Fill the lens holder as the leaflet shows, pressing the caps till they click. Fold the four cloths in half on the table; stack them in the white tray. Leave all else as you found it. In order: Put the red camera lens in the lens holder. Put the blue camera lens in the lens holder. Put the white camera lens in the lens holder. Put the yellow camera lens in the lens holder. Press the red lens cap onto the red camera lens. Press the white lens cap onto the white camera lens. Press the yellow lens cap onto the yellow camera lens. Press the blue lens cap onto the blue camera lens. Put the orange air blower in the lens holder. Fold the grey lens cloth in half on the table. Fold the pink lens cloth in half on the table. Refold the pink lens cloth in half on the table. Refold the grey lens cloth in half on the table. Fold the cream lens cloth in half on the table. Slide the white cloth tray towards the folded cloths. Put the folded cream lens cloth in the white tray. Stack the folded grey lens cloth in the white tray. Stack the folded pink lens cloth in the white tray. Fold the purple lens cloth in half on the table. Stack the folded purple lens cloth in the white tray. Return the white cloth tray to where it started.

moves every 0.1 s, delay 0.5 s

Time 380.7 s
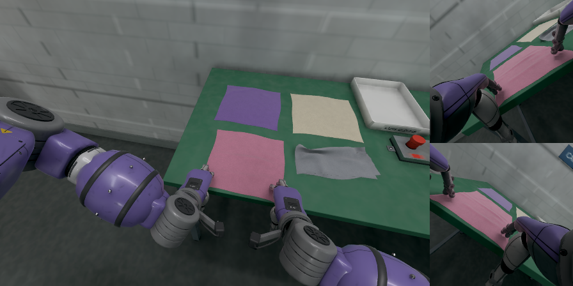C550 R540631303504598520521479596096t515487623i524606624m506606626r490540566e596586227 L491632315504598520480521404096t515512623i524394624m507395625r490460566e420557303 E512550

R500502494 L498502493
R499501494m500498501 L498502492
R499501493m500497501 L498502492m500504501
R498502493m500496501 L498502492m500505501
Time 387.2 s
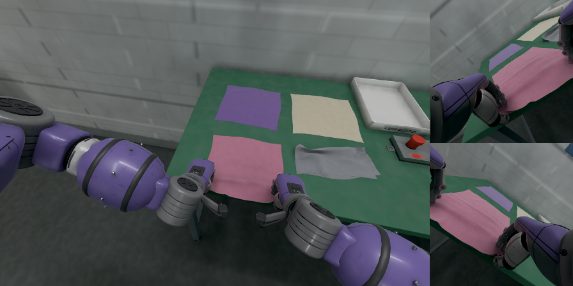C550 R542629308503599516521484597014t515529625i523560626m506557626r490540566e597584231 L492629318503599515480516403015t515471625i524441626m506440625r490460566e418555302 E512550

Rt500507500i500494499 Lt500494500m500506500
Rt500508500 Lt500494499
Rt500509497i499497499m499494497 Lt500492499m500503499
Rt502527488i496489495m498486492r500500498 Lt501491498i499503499m500504498
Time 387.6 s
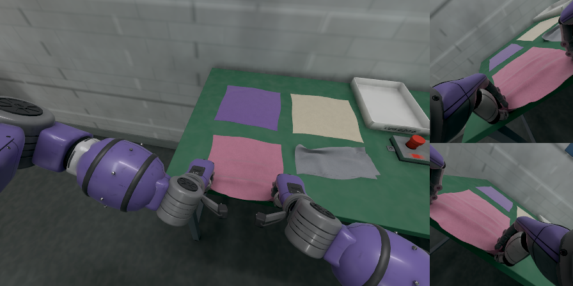C550 R542629308503599516521484597000t515536625i524553626m506550626r490540566e597584231 L492629318503599515480516403003t515465625i524448626m506446626r490460566e418555302 E512550

Rt505545476i493481490m497479486r500500497 Lt503475490i496511495m498512493r500500498
Rt507550470i492479488m496476483 Lt505460478i493518491m497520487r500500497
Rr500500497 Lt507454471i491522488m495523484
Rt506546472r500500497 Li491521488r500500497
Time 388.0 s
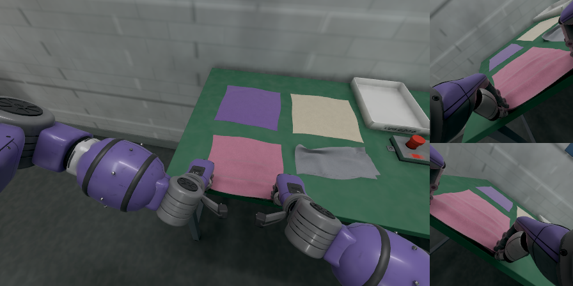C550 R542629308503599516521484597000t515538626i524548625m507550627r490540566e597584231 L492629318503599515480516403000t515462625i524452625m506451627r490460566e418555302 E512550

Rm496477484 Lr500500497
Rr500500497
Lr500500497
Rr500501497
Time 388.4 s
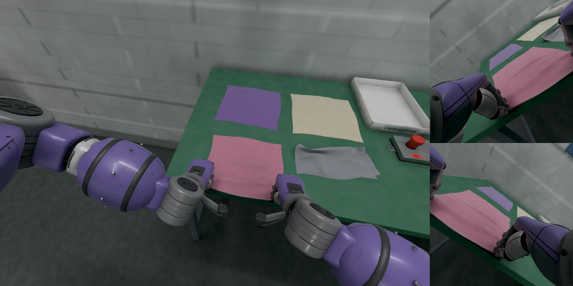C550 R542629308503599516521484597000t516543625i524547625m506549626r490540563e597584231 L492629318503599515480516403000t516460625i525453625m508452626r490460564e418555302 E512550

Lr500499497
Rr500501498
Rr500501498 Lr500499498
Lr500499498
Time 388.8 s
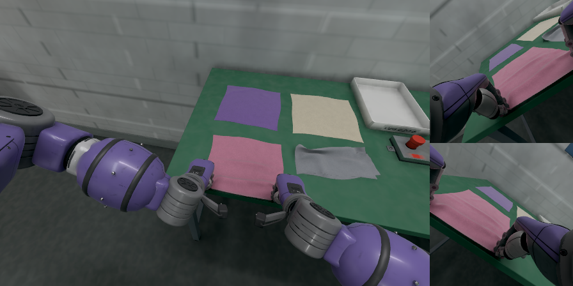C550 R542629308503599516521484597000t516543625i524548625m507549626r490540559e597584231 L492629318503599515480516403000t516459624i524452625m506453625r490460560e418555302 E512550

Rr500501499
Rr500501500 Lr500499499
Lr500499499
hold
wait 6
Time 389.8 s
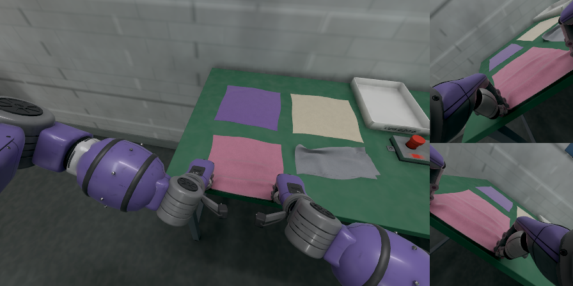C550 R542629308503599516521484597000t516543625i524548625m507549626r490543556e597584231 L492629318503599515480516403000t516459624i524452625m506453625r490457555e418555302 E512550

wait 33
R500492503499500500500 L500492502499500500500e499492503
R501484506497500500500 L500484504498500500500e497486505
R501480508497500500500e503493515 L500481506497500501500
R501482507497500501500 L500482506497500501500
R502483510497500501500 L501482510497500501500
R503485513497500500500 L502485512497500501500
R504485515497500500500 L503485515497500500500
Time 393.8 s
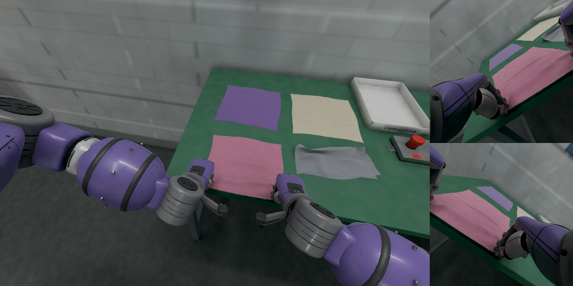C550 R542626309503599515521485597000t516543625i524548625m507549626r490543556e597583233 L492627319503599514480515403000t516459624i524452625m506453625r490457555e417552303 E512550

R504485516 L503486516497500500500
R503487518498500501500 L503488519498500501500
R503490520497500501500 L504490521498500501500e504487505
R505491522497500500500 L504490522497500500500
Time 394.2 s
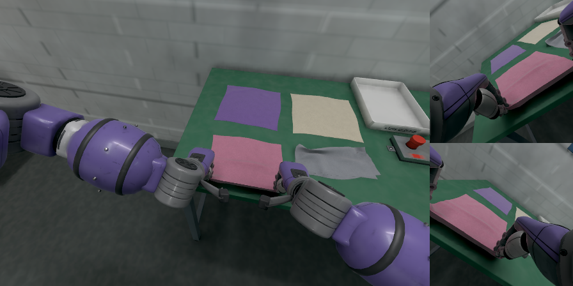C550 R543619312502599510521490597000t516543625i524548625m507549626r490543556e598580239 L493619322502599510480510403000t516458624i524452625m506453625r490457555e416547304 E512550

R505492521497500500500 L504492521497500501500
R505494522498500501500 L504495522497500501500
R505498523498500501500e496493515 L505498523
R505499523497500500500 L504500524498501500500
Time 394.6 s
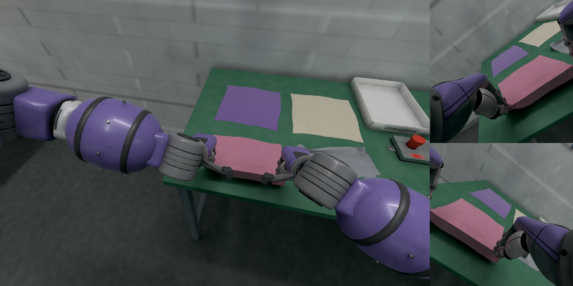C550 R544613319501600506521494598000t516543625i524548625m507549626r490543556e597578246 L494613330501600506480506402000t516458624i524452625m506453625r490457555e417541306 E512550

R505499523497500500500 L504501524497501500500
R505502523498500501500 L504503524497500501500m497518487e511496505
R505505522498500501500 L504505523498500501500i491523487e512497505
R505507523498500501500 L504506523498500500500e512500504
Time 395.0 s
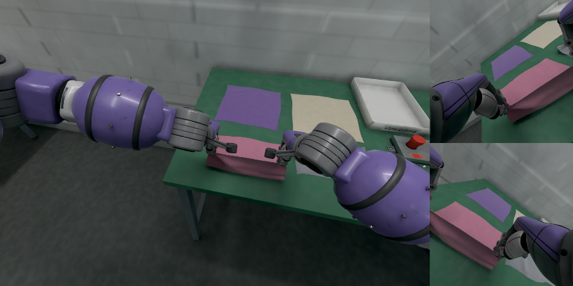C550 R546610329500600502521498598000t516543625i524548625m507549626r490543556e595576252 L496610339500600502480502402000t517458624i524452625m506454625r490457555e419538308 E512550

R504509522498500500500 L503507522498500500500
R502511520498500500500 L503510519498500500500
R502513518498500501500 L503513518498500501500
R503513516498500501500 L503513516498500501500
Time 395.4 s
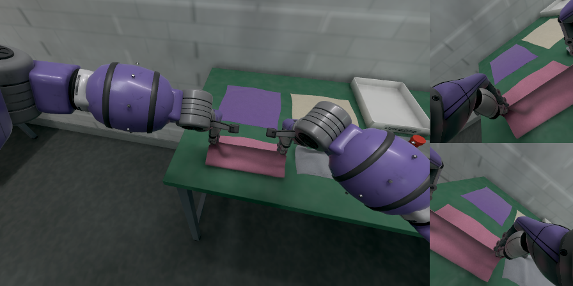C550 R548611338499600498521502598000t516543625i524548625m507549626r490543556e591574259 L498611349499600497479497402000t518458624i525451625m506457623r490457555e424537309 E512550

R504513516498500500500 L502513515498500500500
R503513513498500500500 L501513512498500500500
R502512509498500500500 L501512509498499500500
R501512507498500500500 L501513506498500500500
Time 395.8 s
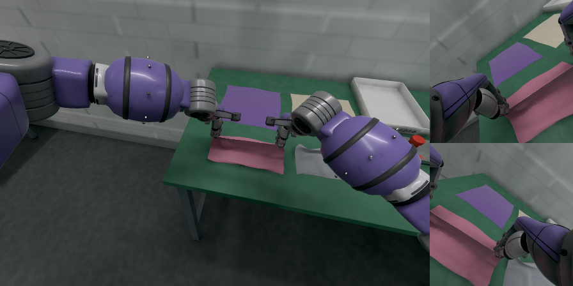C550 R550615348499600494521506598000t516543625i524548625m507549626r490543556e587573264 L499615358499600494479493402000t518459625i524451625m505460622r490457555e429539311 E512550

R501513506498500501500 L501513505498500500500
R500515504498500501500 L500515505498500501500
R501516503 L500516504498500501500e510506501
R501511501499500500500 L500511502e507503501
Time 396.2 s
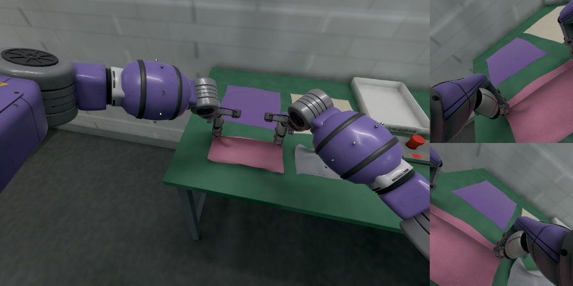C550 R551621353498599490521510597000t516543625i524548625m507549626r490543556e582573268 L500621364498599490479490403000t518459625i524451625m505460622r490457555e434542311 E512550

hold
R500499500
hold
hold
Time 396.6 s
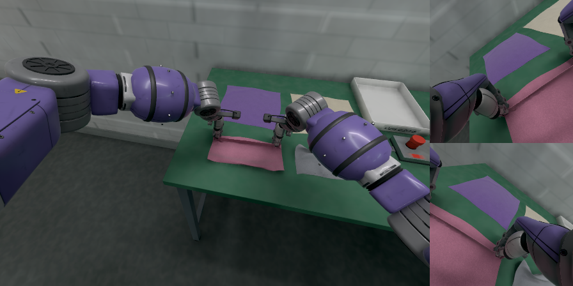C550 R551627356497599487521513597000t516543625i524548625m507549626r490543556e579574269 L500627366497599487479486403000t518459625i524451625m505460622r490457555e438546312 E512550

hold
L500500500
hold
hold
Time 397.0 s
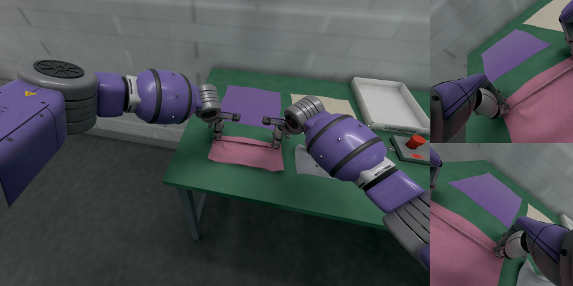C550 R552628356497599486520514597000t516543625i524548625m507549626r490543556e579574269 L500629366497599486480486403000t518460625i524451625m505460622r490457555e439546312 E512550

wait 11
R500500501504500499500t506544472i492479488 L500500501504500499500t504456473i491522488m498512490r500500501
R501500501508500498500t503531483i496489495m498486490r500499502 L500500501507500498500t502469483i495513493m499503495r500501503
R500500501509500498500t500505495i500505500m499503496r500499505 L499501500509500498500t498493496i499497499m501487502r500502507
R500500501508500499500t499487500i500514501m500514499r500498509 L500501501509500498500t497509499i499486500m502480503r500501507
R500500503506500499500t499484500i499516500m500514499r500498508 L501501503506500499500t496511500i499484501m501477504r500501506
R501500506t499482501i498515499m500514500r500499505 L502500506t497515501i498486500m499479503r500501505
R500501508t500493500i499507499m500505500 L502500508501500500500t499507501i499494500m499492501
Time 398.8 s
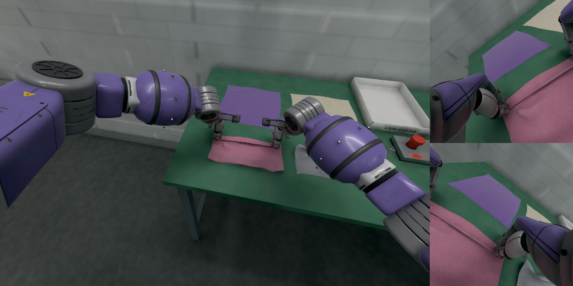C550 R552628356498600492521508597000t516543625i524548625m507550627r490543556e580575268 L501629366498600491479491403000t518460625i525451625m505459622r490457556e437546311 E512550

R501500509501500500500t500499500i500501500m500500501 L502500508501500500500t500502500i499500499m499499500
R502500508t500502500m500498501 L502500508t500499500i500502500m500503500
R503500508502500500500 L502500508502500499500
R502500509 L502500508t500499500
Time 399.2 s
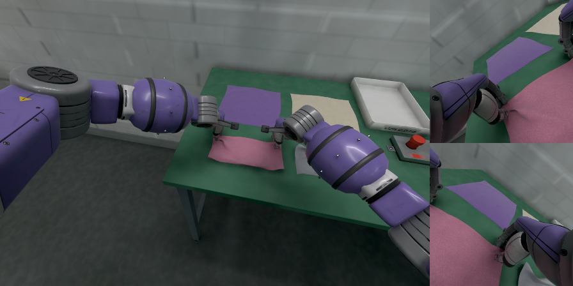C550 R552628358500600501521499598019t515530624i524563625m506564625r490540566e580576266 L501629368500600500479500402019t515469624i525435626m507436625r490459564e436548311 E512550

R501499508501500499500e498495506 L502499508
R501493508 L502493508e505494502
R502487507 L501487508e503490503
R502483507 L501483508501500500500
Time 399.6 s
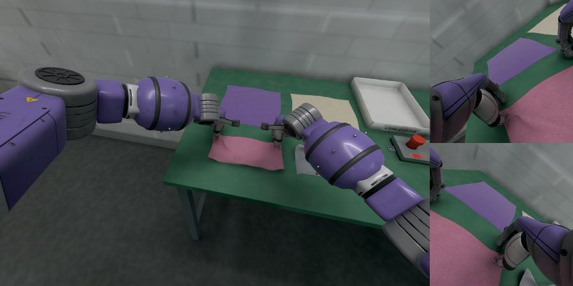C550 R553629362500600502521498598021t515529624i524565625m506565626r490540566e579576268 L502629372500600502479502402021t515471624i524435625m506435625r490460566e438548311 E512550

R502485506 L501485507
R501489505 L501489505
hold
R500500500
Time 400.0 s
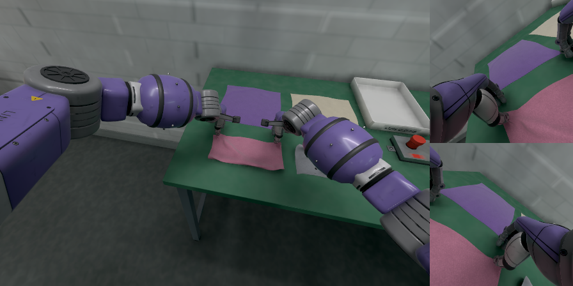C550 R553626365501600503521496598021t515529624i524565625m506565626r490540566e578573270 L502626375501600503479503402020t515471624i524435625m506435625r490460566e440546312 E512550

hold
hold
B501500500
B508500500
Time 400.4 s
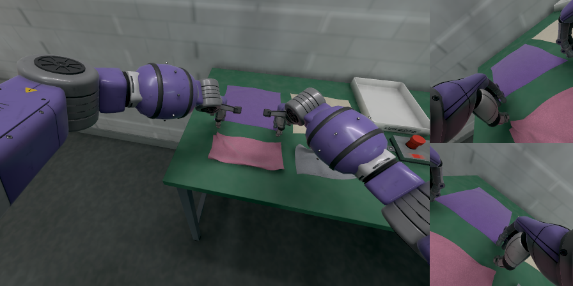C550 R554621367501600503521497598021t515529624i524565625m506565626r490540566e578571272 L503622377501600503479504402020t515471624i524435625m506435625r490460566e440544312 E512550

B520501500
B535501501
B547502501
B555503501
B561503501
B561503501
B557503501
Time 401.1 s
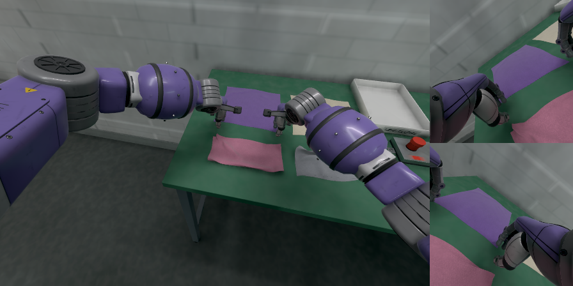C550 R554621368501600504521496598021t515529624i524565625m506565626r490540566e579571276 L503621378501600504479504402020t515471624i524435625m506435625r490460566e441545316 E512550

B548502501
B537501501
B525501501
B511501500
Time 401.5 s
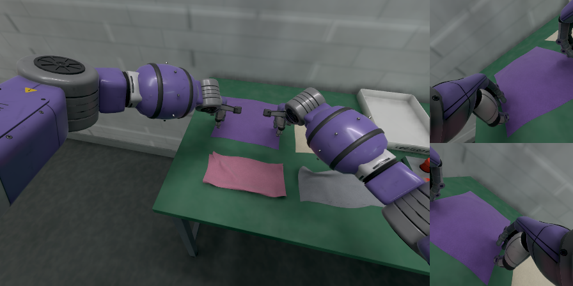C550 R554621367501600503521497598021t515529624i524565625m506565626r490540566e579571275 L503622377501600504479504402020t515471624i524435625m506435625r490460566e441544316 E512550

hold
hold
hold
R501501501
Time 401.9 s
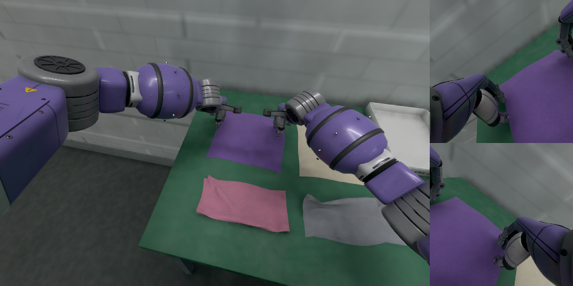C550 R554622367501600503521497598020t515529624i524565625m506565626r490540566e578571272 L503622377501600503479503402020t515471624i524435625m506435625r490460566e440544312 E512550

hold
hold
hold
hold
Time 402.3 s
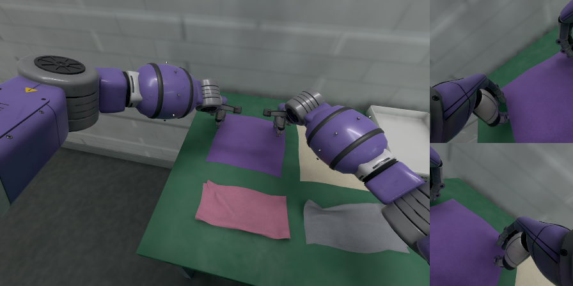C550 R554621367501600503521497598020t515529624i524565625m506565626r490540566e578571272 L503622377501600504479504402020t515471624i524435625m506435625r490460566e440544313 E512550

hold
R500504493498501500500t500494500i500506500m500506499 L502503495498501500500t500506500i500495500m500495500
R500507486496502501500t500489500i500511500m500511499 L503506490496502501500t500511500i500489500m500489500
R501508484495502501500t500484500i500516500m500516500 L503508488495502501500t500516500i500484500m500485500
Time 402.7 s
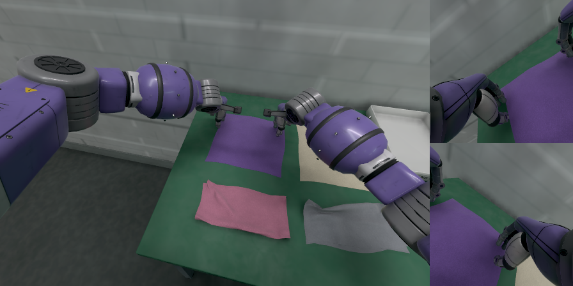C550 R554621367501600503521497598020t515529624i524565625m506565626r490540566e578571272 L503622377501600503479504402020t515471624i524435625m506435625r490460566e440544312 E512550

R501508485496502501500t500485500i500515500m500515500 L503508488495502501500t500515500i500485500m500485500
R500508484496502501500 L503508488495502501500
R500509485495502501500 L503508490496502501500
R500508491m500501500 L502508493
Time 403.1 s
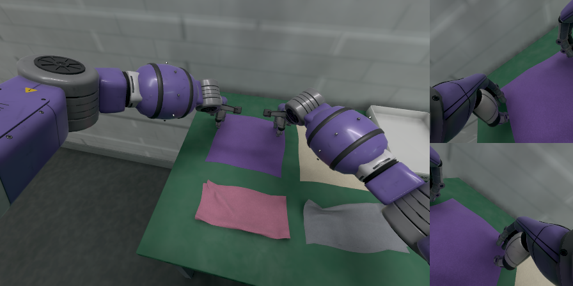C550 R554622365501600501522499598026t515526624i524567625m506567625r490540566e579572270 L503623376501600502478502402025t515473624i524433625m506433625r490460566e440545312 E512550

R500508496 L501508497
R499508499 L500508500
R499508500 L499508500
R499505498 L499505498
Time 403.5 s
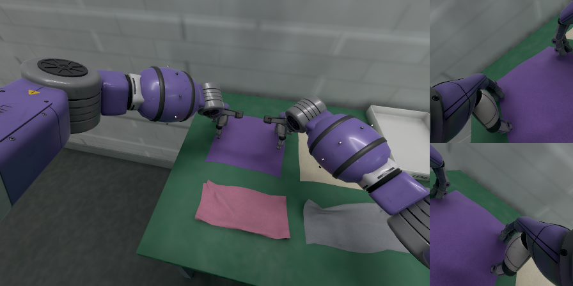C550 R554626358499600495525505597058t515510624i524584625m506584625r490540566e581574268 L504626370499600494475494403058t515489624i524417625m506416625r490460566e441546312 E512550

R499502495 L498503495
R499502494 L498503494
R499502494 L498503493
R498502493i499499500 L497503492m500504500
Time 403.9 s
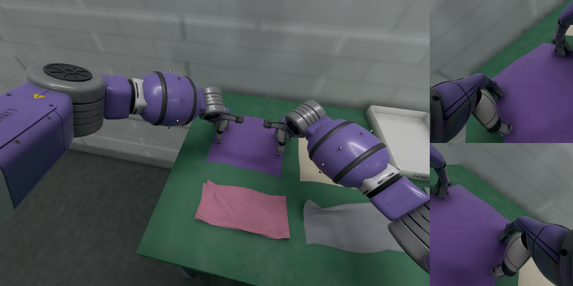C550 R554629356498600493525507597060t515509624i524584625m506584625r490540566e580575267 L505630369499600493475493403059t515490624i524416625m506416625r490460566e441548312 E512550

R498502492499501501500m500497501 L497503491m500506500
R498502492i499498501 L497503492m500507500
R498502492i500499500m500496500 L497503492m500507500
R498502492m500494500 L497503492m500507500e497497500
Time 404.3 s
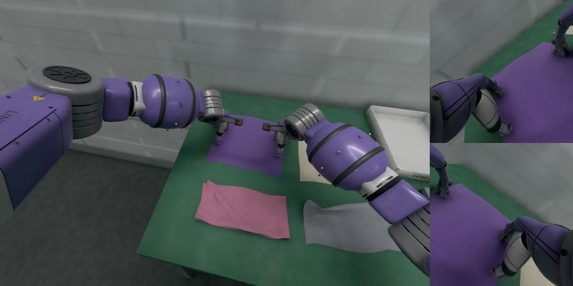C550 R554630355499600494525506597062t515509624i524585625m506586625r490540566e581576266 L504630368499600494475494403062t515490624i524416625m506412625r490460566e440548311 E512550

R499503493m500493500 L498503493m500507500
L498503495m500508500
Ri500501500m500495500
R499502498m500495500
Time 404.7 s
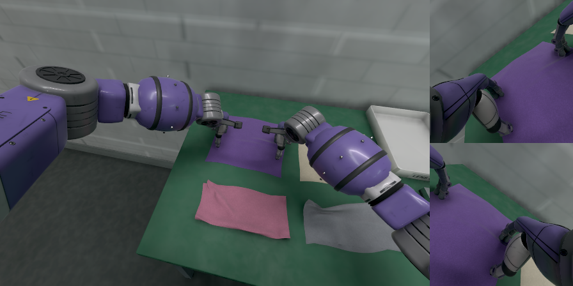C550 R553629352498600494526506596062t515509624i523584626m506588626r490540566e582577264 L504630365499600495475495403061t515491624i524416625m506413625r490460566e438548311 E512550

hold
Rm500495500
hold
hold
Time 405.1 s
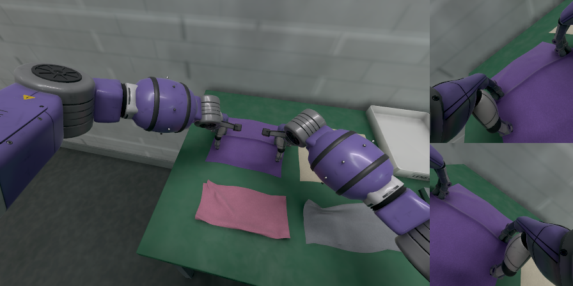C550 R552630351498600494526506596060t515509624i523584625m507585625r490540566e583577263 L503630364499600495475495403060t515491624i524416625m507416625r490460566e437547311 E512550

Rm499497500
Rm499498500
R500501499 L499502498m499504500
R500499498 L499499498
R501498501500500500500 L499498501
R502498506502500499500m500500499 L501499506501500500500
R502499510504500499500m500502500 L503499509503500499500m500497500
R502501510504500499500m500503500 L503500509504500499500m501496500
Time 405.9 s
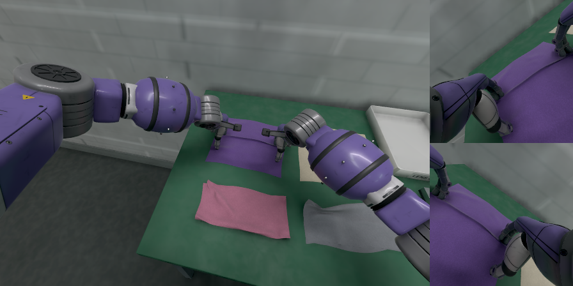C550 R552630350498600494526506596059t515509624i523584625m506583626r490540566e583578263 L503630364499600494475494403060t515491624i524416625m507416625r490460566e437547311 E512550

R502501510504500499500 L502500510504500499500
R503500510504500499500 L502501510504500499500
R502500508503500499500 L502500508503500499500m500499500
hold
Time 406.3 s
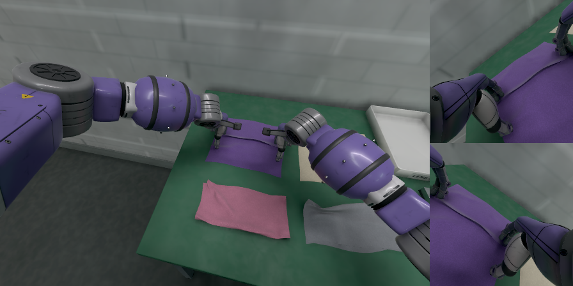C550 R553629352499600495526505597059t515509624i523584625m506581625r490540566e583577263 L503629365499600495475495403058t515491624i524416625m506420625r490460566e438547311 E512550

R500500501
R500500500
hold
L500501500
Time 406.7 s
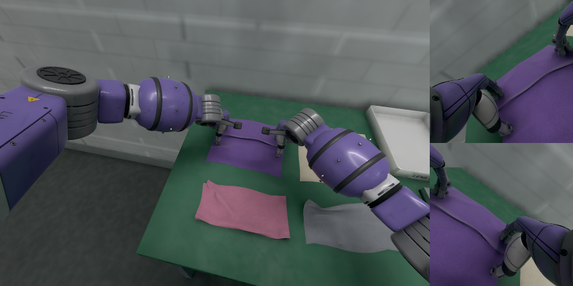C550 R554629356500600501526499597060t515509624i523584625m506584625r490540566e581577264 L504629369500600501475501403059t515491624i524416625m507416625r490460566e439548311 E512550

hold
Rt501507500i498487500m498487500
Ri499492502m497491503
Ri500492502m498491503
Ri500491501m499490501
Ri500490500m500487499
Ri499489500m501486498
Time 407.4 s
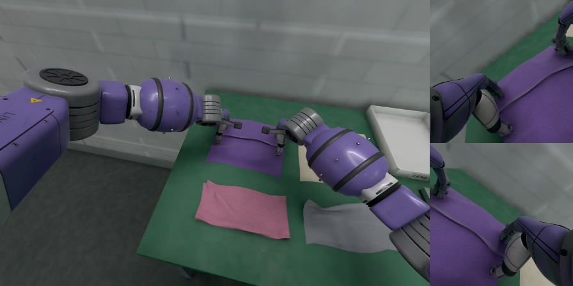C550 R554629357501600502526498597057t515510624i523582625m505582625r490540566e581577264 L505629370501600501475502403060t515491624i524416625m506416625r490460566e439548311 E512550

Ri499489499m501489498
Ri499489498
hold
hold
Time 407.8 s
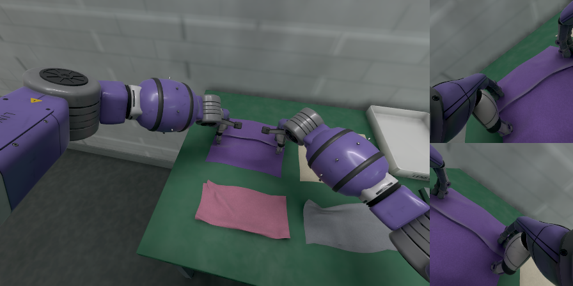C550 R554629357501600502526498597037t516516624i522569627m503567628r490540566e581577264 L505629370501600501475501403060t515491624i524416625m506416625r490460566e439548311 E512550

hold
hold
Lt501494500i497507500m498508500
Li498511501m497510502
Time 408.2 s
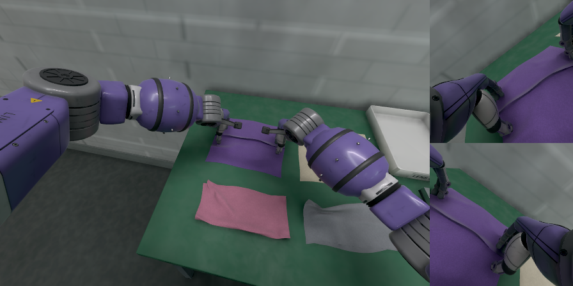C550 R554629357501600502526498597025t516516624i521556625m504556626r490540566e581577264 L505629370501600501475501403060t515491624i524416625m506416625r490460566e439548311 E512550

Li500508502m497509503
Li501509501m499509502
Li500509501m500511500
Li499510500m500513499
Li499511499m500513498
Li499512498m500510498
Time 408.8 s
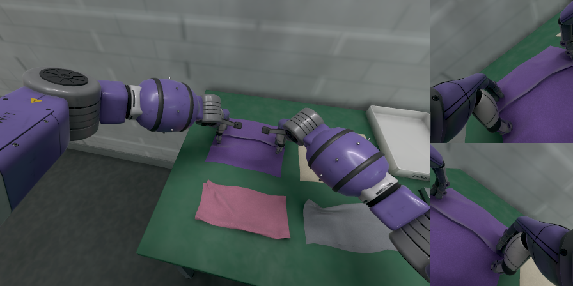C550 R554629357501600502526498597024t516516624i521556625m504556626r490540566e581577264 L505629370501600501475501403047t515486624i522423626m504423626r490460566e439548311 E512550

hold
hold
hold
hold
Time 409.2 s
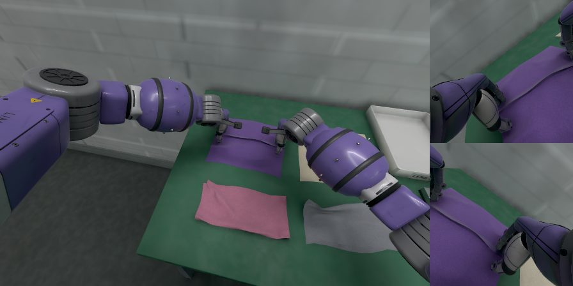C550 R554629357501600502526498597024t516516624i521556625m504556626r490540566e581577264 L505629370501600501475501403034t516484624i522434627m503436627r490460566e439549311 E512550

R500502500t500499500 L500501500
R500503500 L501503500
R500504500 L501504500
R500504500 L500504500
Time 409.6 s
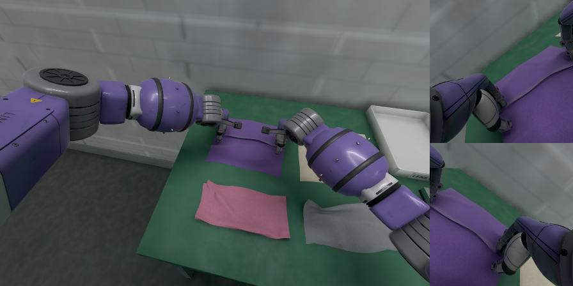C550 R554629357501600502526498597024t516516624i521556625m504556626r490540566e581577264 L505629370501600501475501403025t516484624i521444625m504444625r490460566e439549311 E512550

hold
R500502499
hold
hold
L499503500501500500500
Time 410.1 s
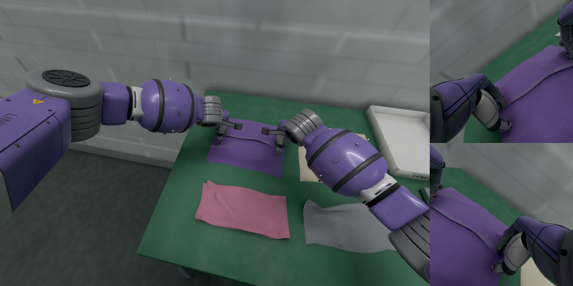C550 R554630357501600502526498597025t516515624i521556625m504556625r490540566e581578264 L505630370501600501475502403025t516485624i521444625m504444625r490460566e440549311 E512550

hold
hold
Lt500497500
Rt501504501 Lt500496500
Rt499502501
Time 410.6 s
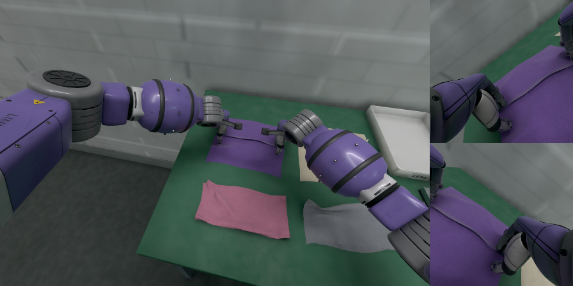C550 R554630357501600502526498597025t516516624i521556625m504556626r490540566e581578264 L505630370501600502475502403025t516485624i521444625m504444625r490460566e440549311 E512550

Lt499496500
Rt500503501
Rt500504501
Rt500505500 Lt499496500
Rt499507500
Rt499508499
Lt499497500
Rt499508499
Rt500508499 Lt498498500
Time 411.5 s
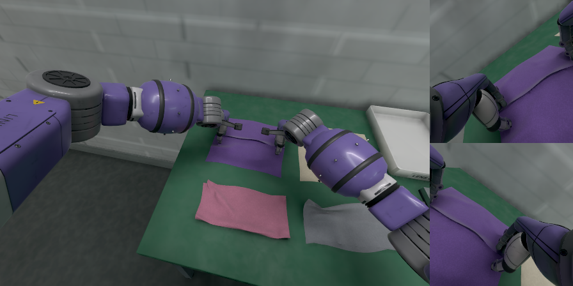C550 R554630357500600501526499597022t515518626i521556625m504556626r490540566e581578265 L505630370501600502475502403024t515483625i521444625m504444625r490460566e440549311 E512550

hold
Lt498499500
L499503501
R501502501 L499502501t498500499
R501497499500500500500e505497500 L498497500500500500500t498501499
R501492498500499500500 L498493498499500501500t498504499
R500489498499499500500t500503500 L499489497t501501500
R499489497498499501500 L499488495498499500500t502500501
R499489494497499501500 L499488491497498500500t503499501e496489502
R499489491496498501500 L499490486496498501500
R499489489496498501500 L499490484495498501500
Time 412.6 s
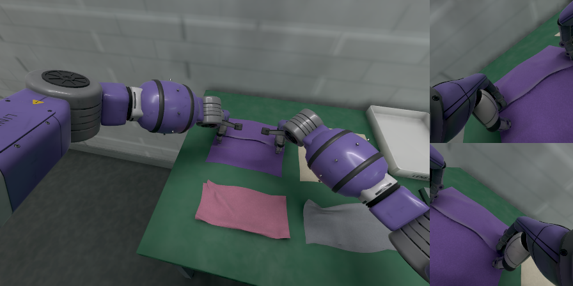C550 R554629356500600501526499597015t515526625i521556625m504556626r490540566e582577264 L504629369501600501475501403024t513484624i521444625m504444625r490460566e438548311 E512550

R500492490496498501500 L499492485496498501500
R500496495 L500495492498499501500
R500499499
R500500500
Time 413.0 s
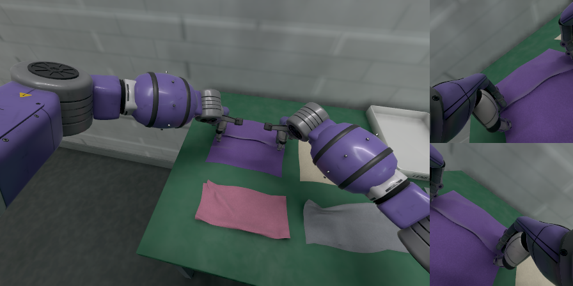C550 R554624354499600498524502597013t515528625i521556625m504556626r490540566e585575264 L504624366500600498477498403025t515485625i521444625m504444625r490460566e436544312 E512550

hold
B498500500
B490499500
B477498500
